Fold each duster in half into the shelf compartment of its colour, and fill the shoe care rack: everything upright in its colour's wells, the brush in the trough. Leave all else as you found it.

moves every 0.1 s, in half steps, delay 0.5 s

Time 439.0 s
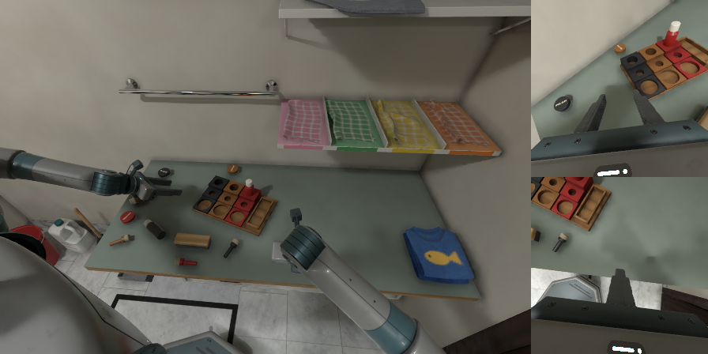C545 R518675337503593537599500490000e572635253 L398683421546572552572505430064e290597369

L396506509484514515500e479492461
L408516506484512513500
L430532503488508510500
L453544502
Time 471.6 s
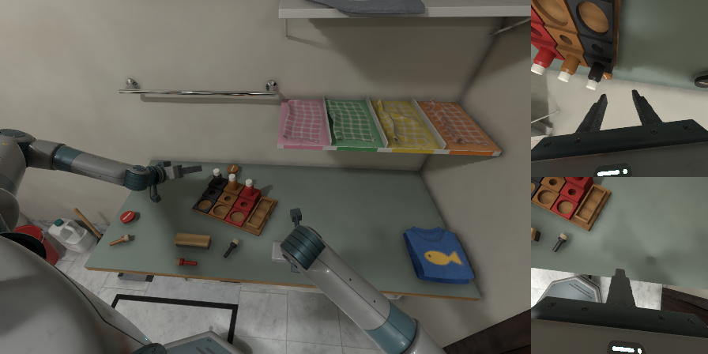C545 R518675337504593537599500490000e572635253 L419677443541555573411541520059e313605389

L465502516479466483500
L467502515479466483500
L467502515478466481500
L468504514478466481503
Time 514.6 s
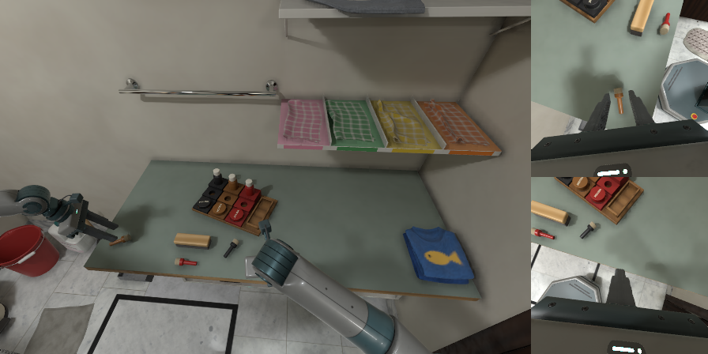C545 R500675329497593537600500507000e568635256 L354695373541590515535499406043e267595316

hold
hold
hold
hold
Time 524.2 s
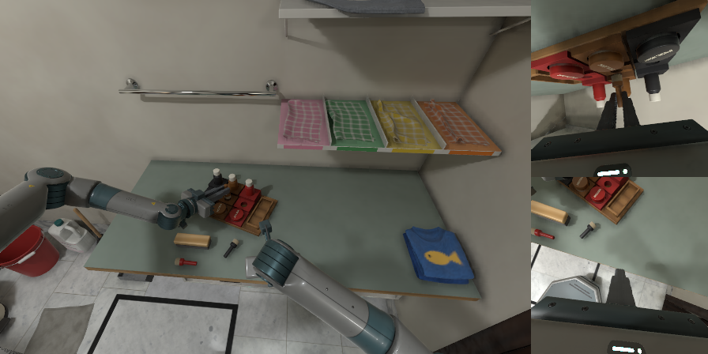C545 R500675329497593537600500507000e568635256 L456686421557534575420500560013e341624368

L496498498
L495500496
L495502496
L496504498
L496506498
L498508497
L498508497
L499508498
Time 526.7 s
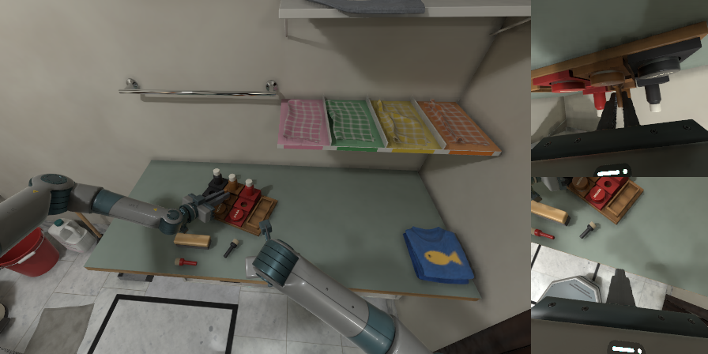C545 R500675329497593537600500507000e568635256 L455692420557534575420500560013e342629366

L500498500
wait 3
L495492492
L489484483
L479474471e479482502
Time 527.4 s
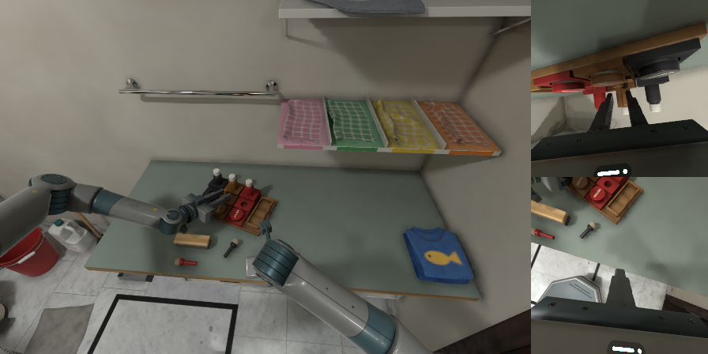C545 R500675329497593537600500507000e568635256 L455692420557534575420500560030e342629366

L471466464
L469462453498500501500
L475462444495500503505
L487470437488498508500
L503482431482498512504
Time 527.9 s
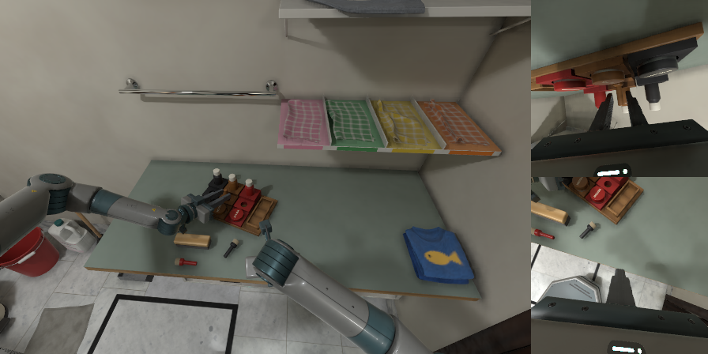C545 R500675329497593537600500507000e568635256 L453690418557534575420500560030e340628366

L514494426478496517500
L520500425474496519506
L522506424474498519500
L522506424474498519500e561470520
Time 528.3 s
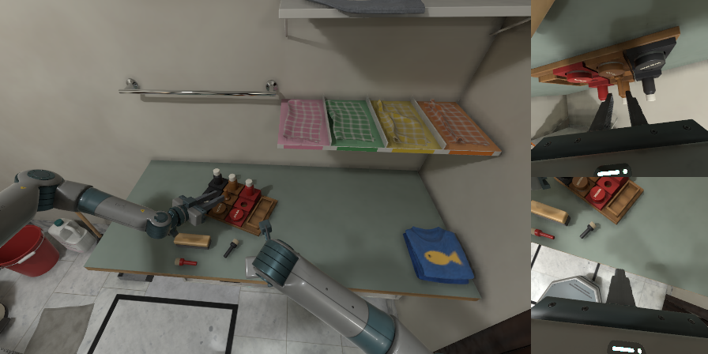C545 R500675329497593537600500507000e568635256 L449685409556537574420500560030e335623367

L522506424474498519500e565468519
L522506424473496520504
L520504425472496519500
L519504423472496519500
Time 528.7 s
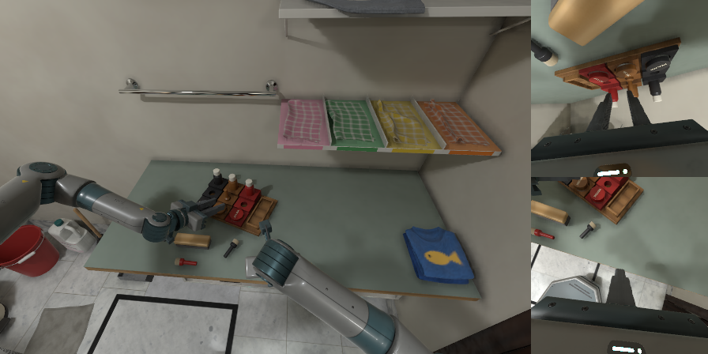C545 R500675329497593537600500507000e568635256 L452684397550553569419500558036e341619370

L520504422473496518500
L520508422474496519500
L519520427479498516500
L515532435486498512505
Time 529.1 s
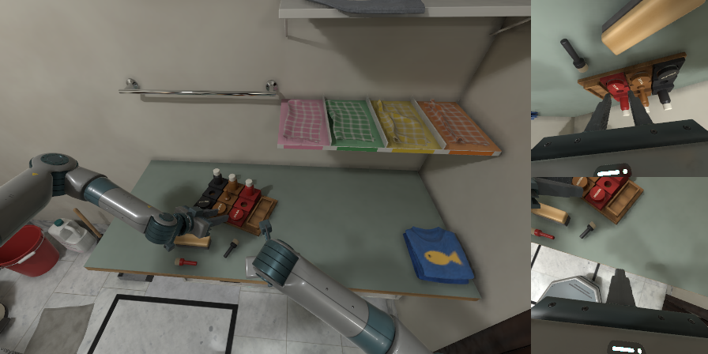C545 R500675329497593537600500507000e568635256 L456686384542568560418500557040e352614373

L511544445492500505500
L507548452
L505542463498500501497
L502532474
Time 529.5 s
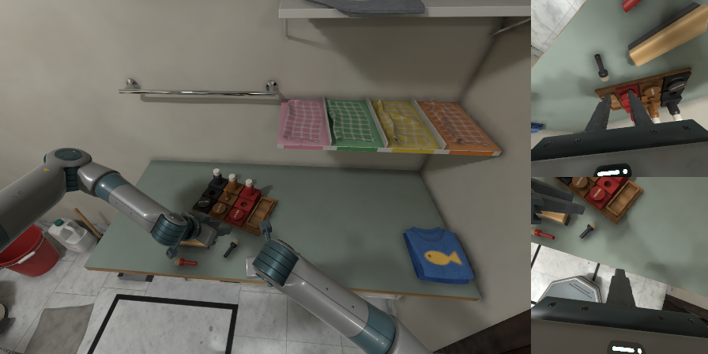C545 R500675329497593537600500507000e568635256 L460687371533580550417500555040e364612374

L500518486
hold
L498502497
hold
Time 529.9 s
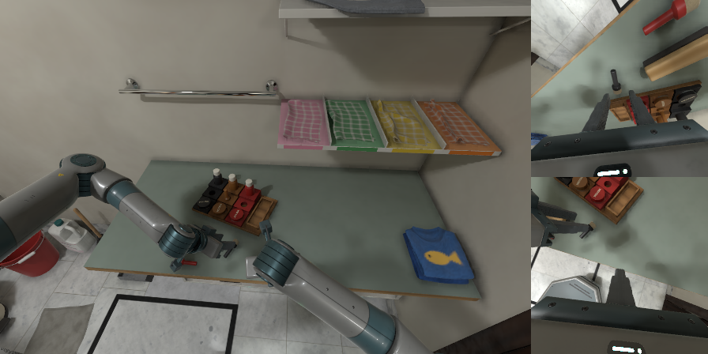C545 R500675329497593537600500507000e568635256 L462695363531583547416500555045e370618372

hold
hold
hold
hold
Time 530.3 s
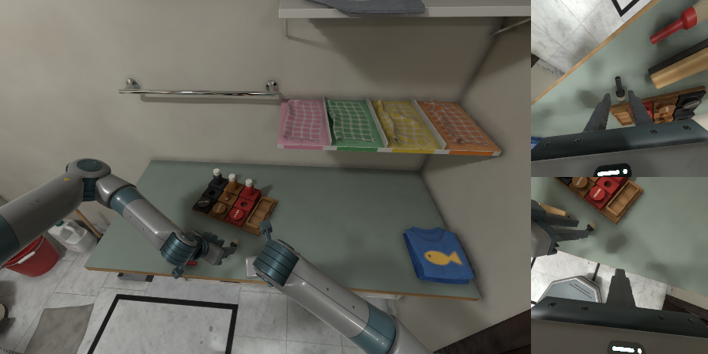C545 R500675329497593537600500507000e568635256 L462698361530583547416499555042e371620371

L497500499
L497504502
L498508504
L498510504499500498500
L498512504
L498512504
L496512505
L497512502
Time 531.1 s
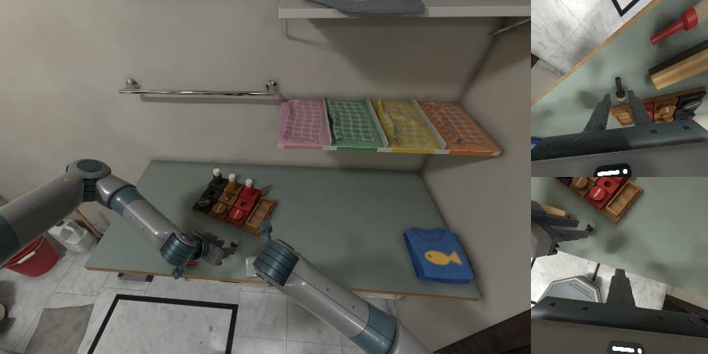C545 R500675329497593537600500507000e568635256 L462699361530583547416499555042e371621371

L497514502
L498514501
L497514499
L496512498
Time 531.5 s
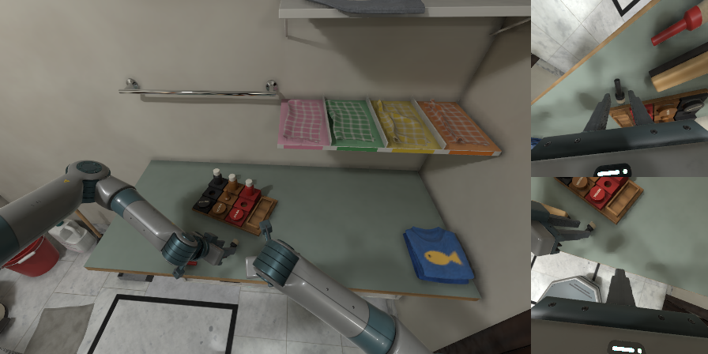C545 R500675329497593537600500507000e568635256 L462701362531583547416500555042e370622371

L496512498
L497512499
L499512498
L499508498
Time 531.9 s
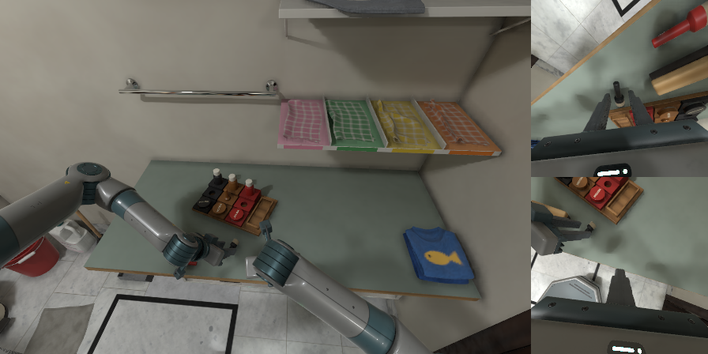C545 R500675329497593537600500507000e568635256 L462703363531583547416500555042e369623370

hold
hold
hold
L498498501500500500460
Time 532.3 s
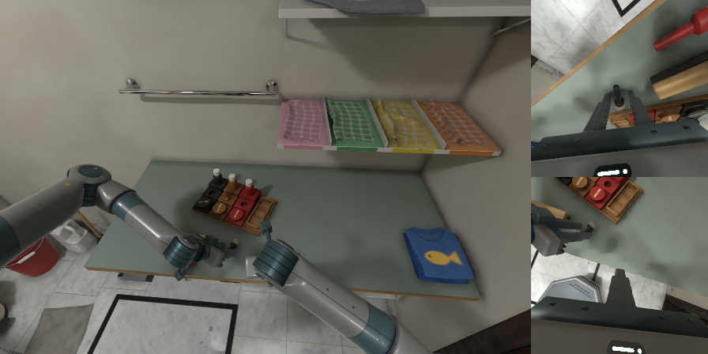C545 R500675329497593537600500507000e568635256 L461706363531583547416500555042e369625370

L498498501500500500460
L500498500500500500469
hold
hold
hold
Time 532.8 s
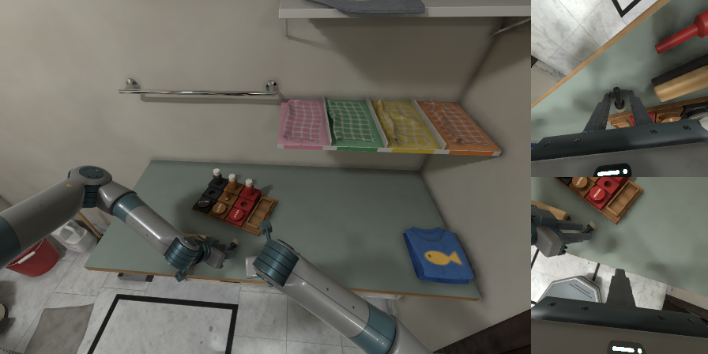C545 R500675329497593537600500507000e568635256 L461707363531583547416500555042e369625370

L497486499
L497472499
L495452503499498498500
L492442505495494496500
L487442513491486489500
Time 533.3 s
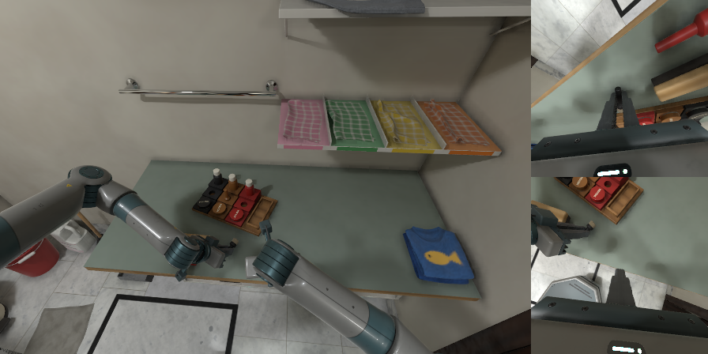C545 R500675329497593537600500507000e568635256 L462707363531583547416500555012e370625370

L483450521483480482500
L478462524478474478500
L477470527477472477500
L478474529476470475500
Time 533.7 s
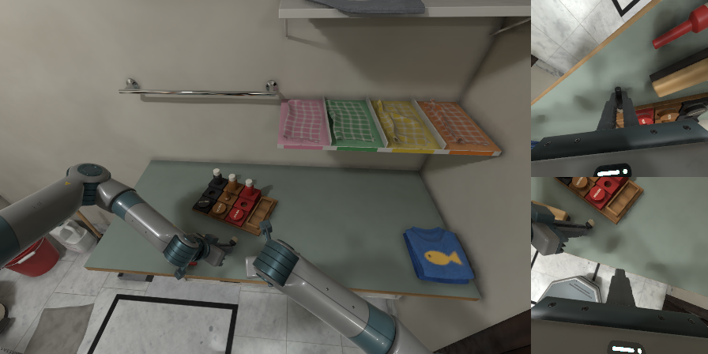C545 R500675329497593537600500507000e568635256 L461702363531583546416501554012e368621371

L479474530476472475500
L478474531476472475500
L476472533477472477500
L476474533477470477500
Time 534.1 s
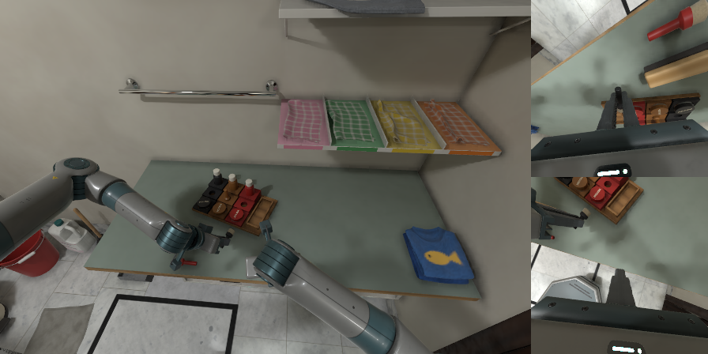C545 R500675329497593537600500507000e568635256 L459694367534584542411514543012e358619372

L478474531477470477500
L478474531476470475500
L478474531476472475500
L478474531478472474500
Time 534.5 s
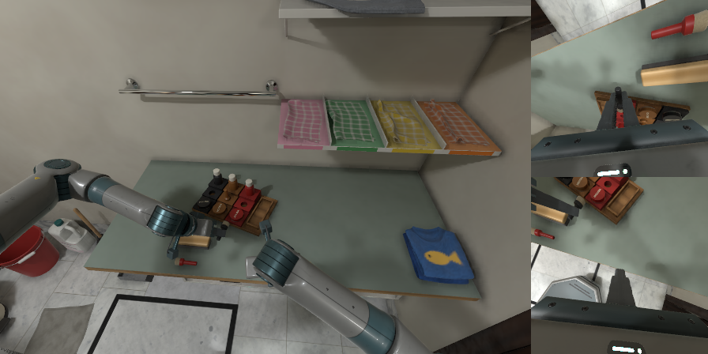C545 R500675329497593537600500507000e568635256 L455690372539585536408532524012e347619370

L477476530479472475500
L478480531477470477500
L479484533477470477500
L478488531476472475500
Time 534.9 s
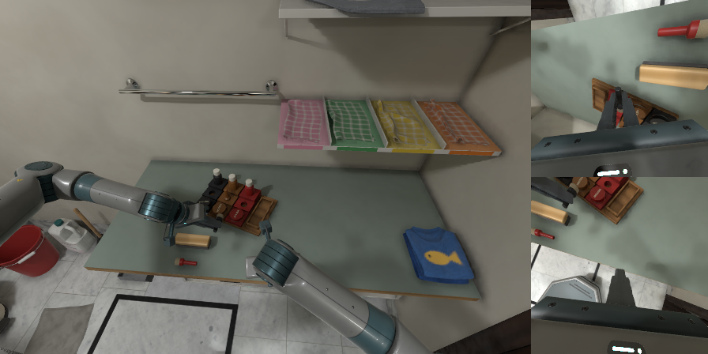C545 R500675329497593537600500507000e568635256 L451685378545583532412547502012e336619368

L476490533477472477500
L474492534477472477500
L477494534477470477500
L477494534476470475500
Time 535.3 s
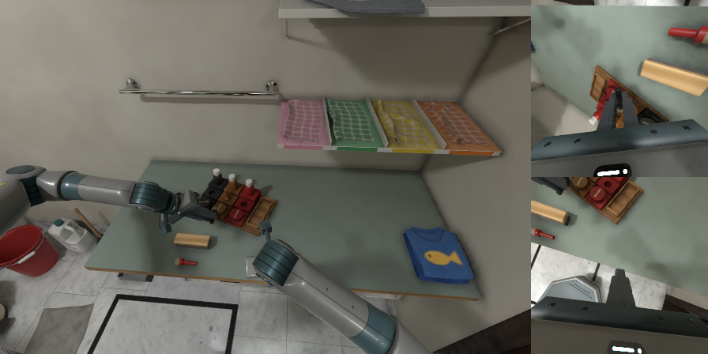C545 R500675329497593537600500507000e568635256 L448682384551581529421558480012e327620365

L479494533476470475500
L479492533477472477500
L479492533479472475500
L477492534477472477500
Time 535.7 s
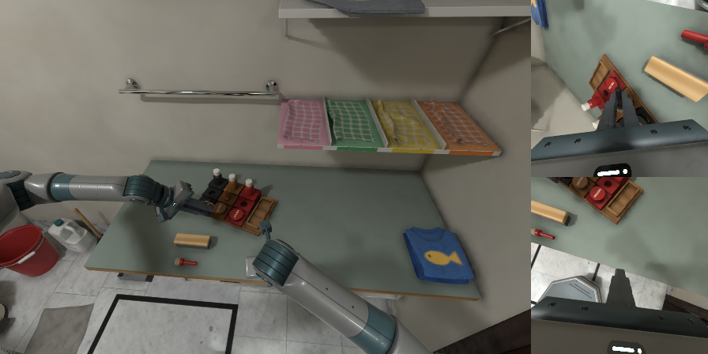C545 R500675329497593537600500507000e568635256 L444681389558577527434564459012e319622361

L477492534477470477500
L477490534477470477500
L477490534477470477500
L478490536478470474500
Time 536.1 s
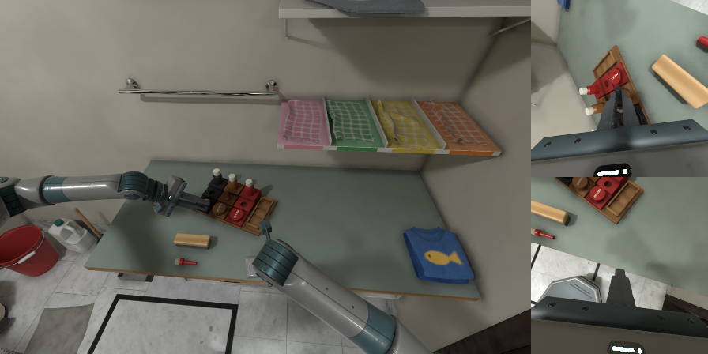C545 R500675329497593537600500507000e568635256 L440680396564572528453565440012e314624357

L480492535476472475500
L488494537477472477500
L495498537477470477500
L504502536477470477500
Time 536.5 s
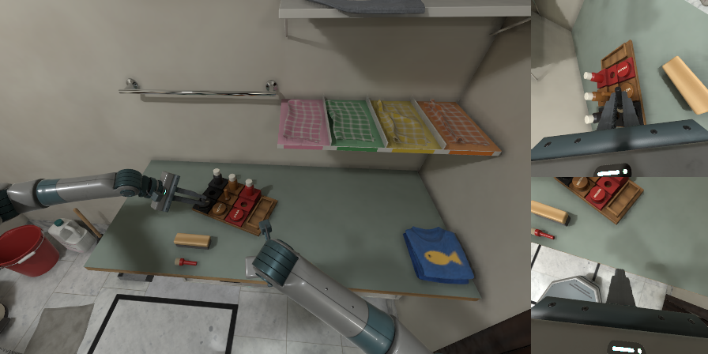C545 R500675329497593537600500507000e568635256 L436679402568567530473561425012e309626354

L506504534477470477500
L506502534477470477500
L507502536479470475500
L509502535479470475500
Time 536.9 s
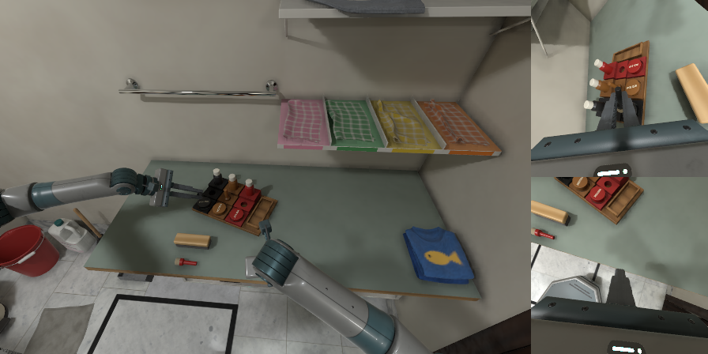C545 R500675329497593537600500507000e568635256 L433678408572561533496551414012e307629351

L508504538477470477500
L510502537476472475500
L507502536476470475500
L507504536477470477500
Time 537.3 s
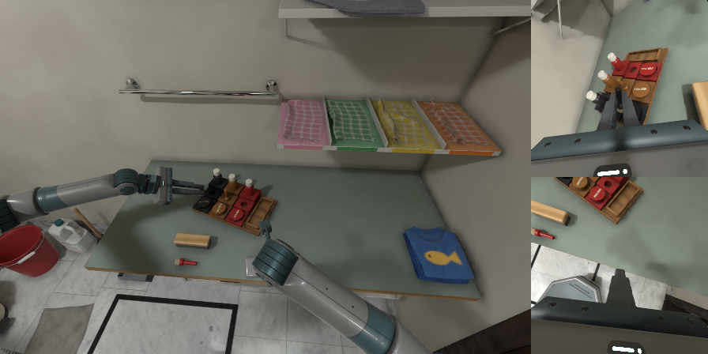C545 R500675329497593537600500507000e568635256 L434679415574555538518538409012e309635350

L505510533478470478500
L506518527482476480500
L504528521486480483500
L503530512
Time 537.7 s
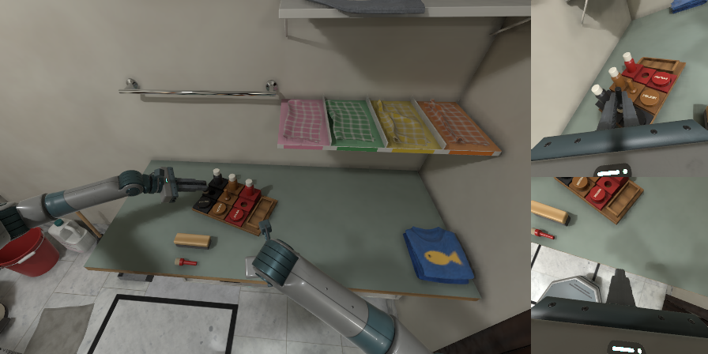C545 R500675329497593537600500507000e568635256 L436679421575550543538521410012e313641348

L500530507
L499516503499498498500
L500508500
hold
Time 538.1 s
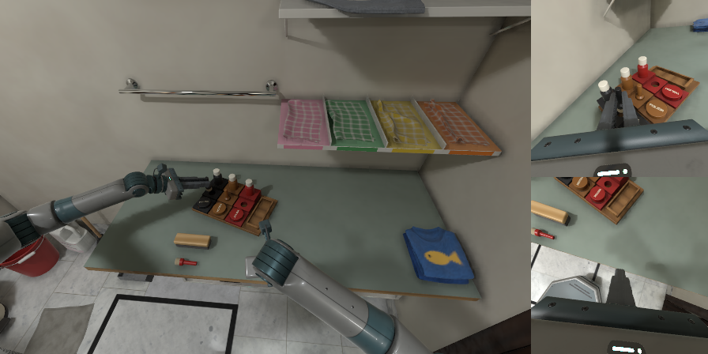C545 R500675329497593537600500507000e568635256 L437682427574547549553504416012e317649345

hold
hold
hold
hold
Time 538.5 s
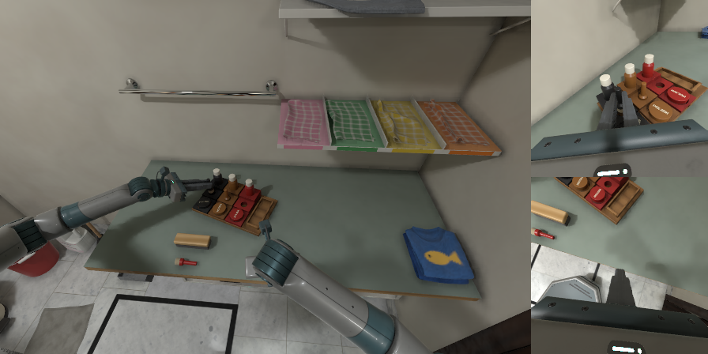C545 R500675329497593537600500507000e568635256 L437687429573545551557500418012e319651344

L499498498
L501500502
L501502504
L501506502
L500506500
L499508498
L499508498
L499508498
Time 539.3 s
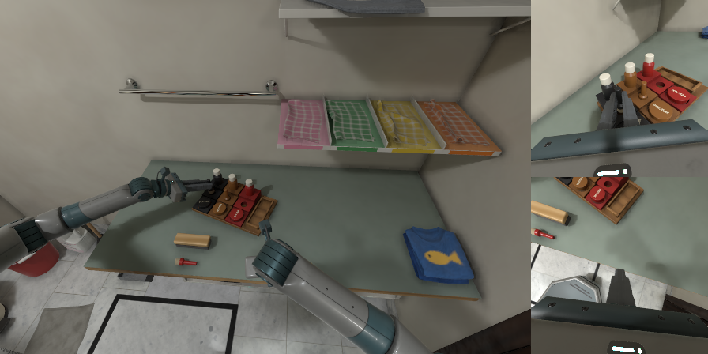C545 R500675329497593537600500507000e568635256 L437687429573545550557500418012e319651345

L501508497
L501508497
L501508497
L499508498
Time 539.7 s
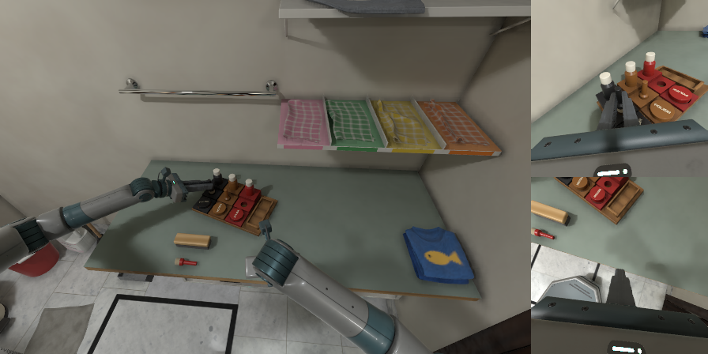C545 R500675329497593537600500507000e568635256 L437688429573545551557500418012e319652345

L499508498
L499508498
L501508497
L501508497
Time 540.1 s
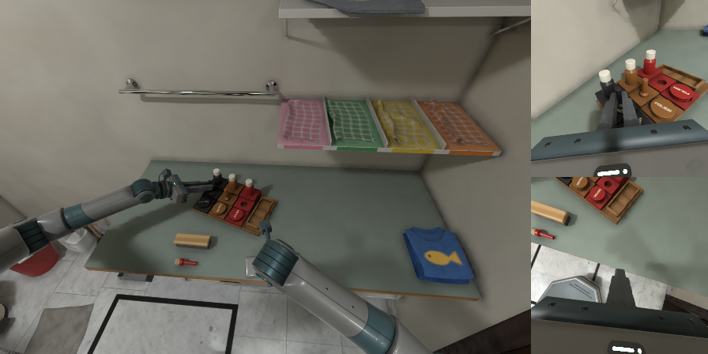C545 R500675329497593537600500507000e568635256 L437690429573545550557500418012e320652344

L501508497
L499508498
L501506497
hold
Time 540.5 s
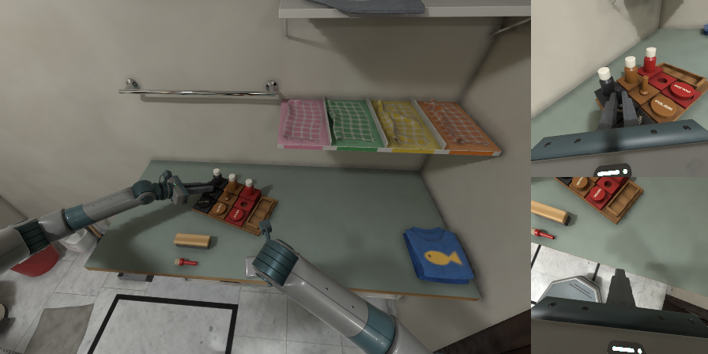C545 R500675329497593537600500507000e568635256 L437692429573545550557500418012e320653344

hold
L501500497500500500517
hold
hold
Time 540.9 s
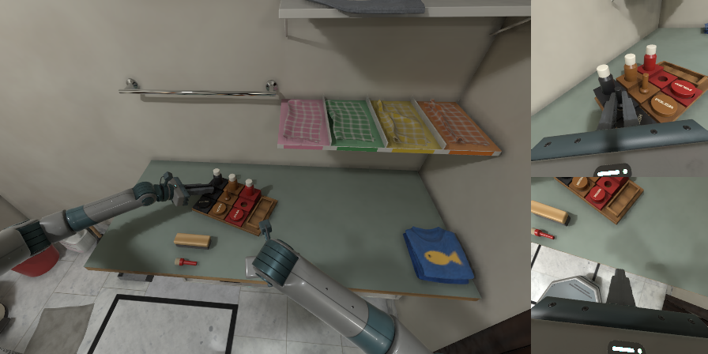C545 R500675329497593537600500507000e568635256 L437694429573545550557500418012e320653344

hold
hold
hold
hold
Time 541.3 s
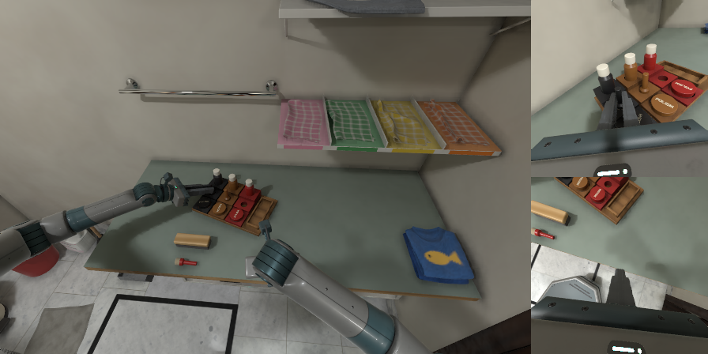C545 R500675329497593537600500507000e568635256 L437694429573545551557500418028e321654343

R494498502500496500500 L493492497
R486498507499492498514 L488484493
R473498513499484498508 L478474485e474482500
R461498521498476497510 L470464479e465478497
R452500525498470497500 L460456476
R445500529498466497506 L457450471500500500505
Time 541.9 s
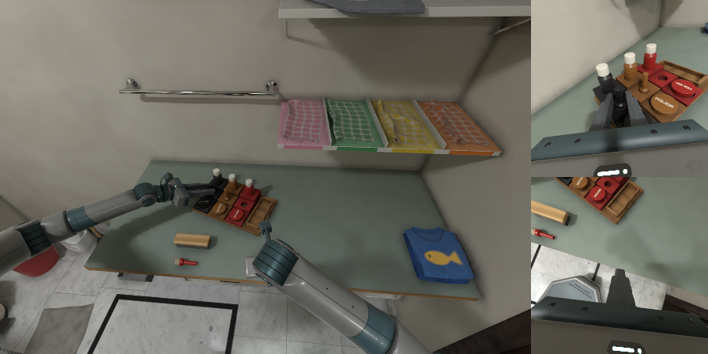C545 R500675330497593537600500508000e568635256 L437694429573545551557500418029e320654344

R439502531496464498500 L454452470498500501500
R437504535496464498506 L452458471
R435506536498464497500 L452464471498500504500
R434506538498464497505 L452470471496502505500
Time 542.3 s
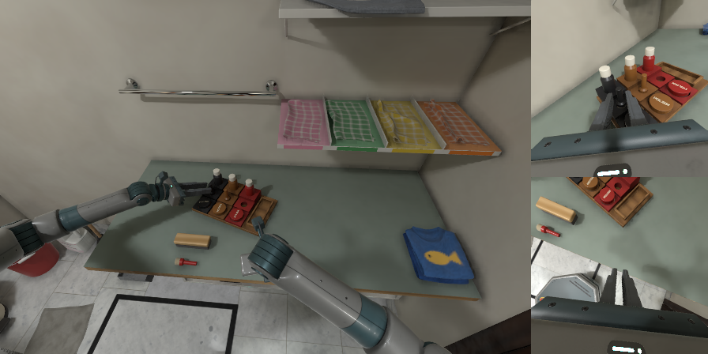C545 R494675333494593535598499520012e565636263 L433689426573545551557500418029e314651342

R433506540498464497500 L452470471496502505500
R432504542498462497506 L451470473496500505503
R431506541496462498500 L452470471496500505500
R433506540498464497506 L452468471496500505504
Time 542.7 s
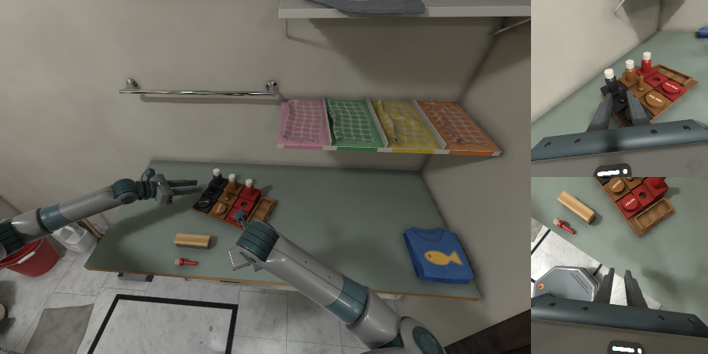C545 R484676339488594531591498540024e559637273 L425682422573547551557500418034e305646340

R433506540498464497500 L452468471496502505500
R432506538498464497506 L452470471497502507500
R432506538498464497500 L452470471497500507500
R433508537498464497505 L452470471496500505504
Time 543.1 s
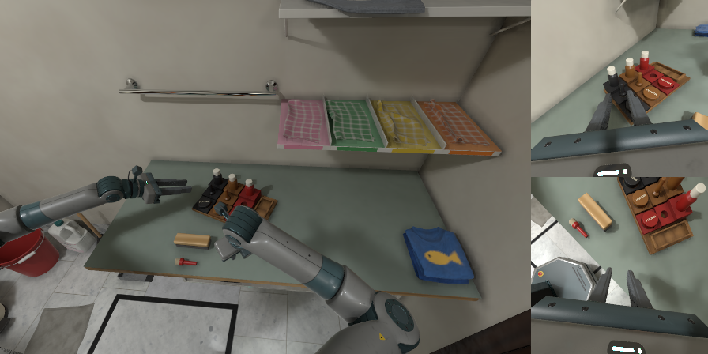C545 R472677346484595526580497560035e551637285 L416677417571550549557500418037e297639337

R434508538498464497500 L451470470494500506500
R433506540498462497506 L451470470
R432506538496462498500 L453470469497502507500
R433506540498464497506 L451470470497502507505
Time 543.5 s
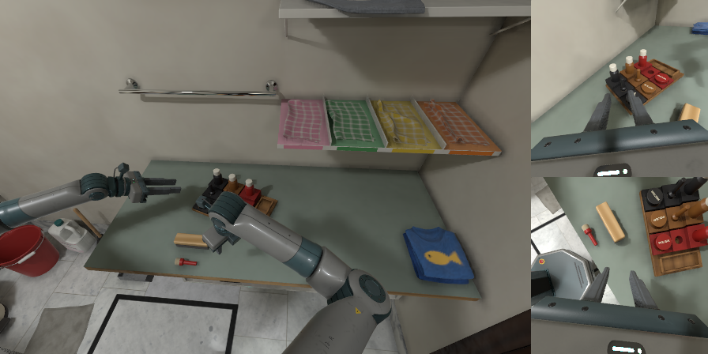C545 R460679353481596520565497576047e542636296 L408672413570553548557500418041e289632334

R435508536498464497500 L449468469496500508500
R437512535498464497503 L444466470494500506504
R439522531499468498500 L436464468494500506500
R440536525499472498500 L430464467496500505505
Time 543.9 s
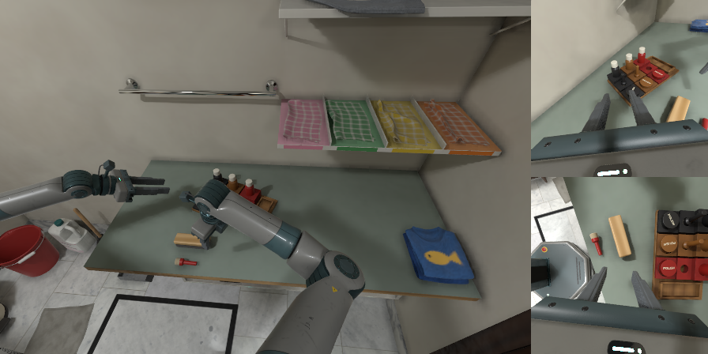C545 R448680360479597513547498588058e532634306 L399667408568557547557500418045e282623331

R446546519499476498500 L429466468496500505500
R452548515499480498503 L431468469496500505500
R463540510499484498500 L445474474496502505500
R474528508502490499500 L460482479
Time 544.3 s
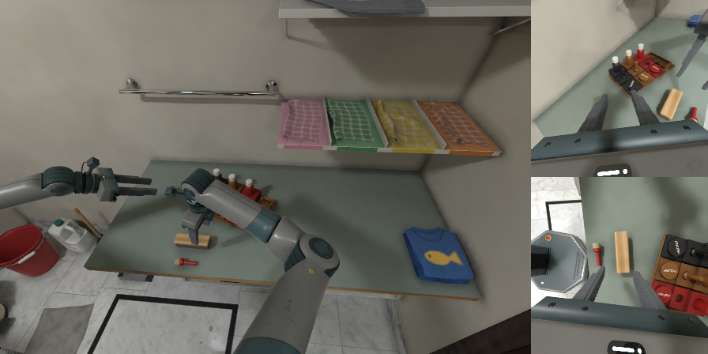C545 R437683367479597507527499596067e520632314 L389662403565561545557500418054e275612326

R486514504 L480488487
R496506501 L491494494499500503504
hold
L501498497501500502497
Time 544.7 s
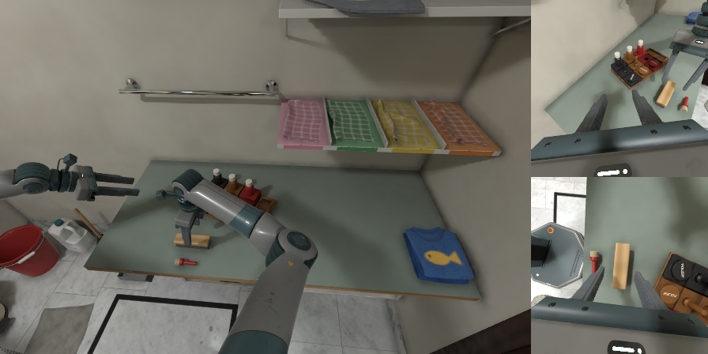C545 R428691370479598502514501599070e510634318 L377657399563563544557500418059e268599318

R501498497500498500500
hold
hold
hold
